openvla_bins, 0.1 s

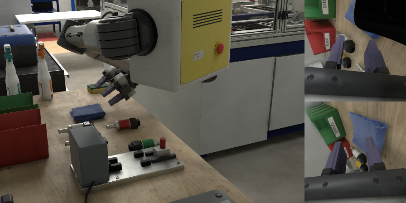R -219 -51 1625, -74 65 -17, 51 71 48, 38. L -177 -15 1526, -80 60 -3, 52 71 49, 38. Base. Camera 604, -2 -94 -35

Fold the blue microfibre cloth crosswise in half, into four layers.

130 122 127 134 131 118 102 129 124 126 136 128 118 104 128 128 128
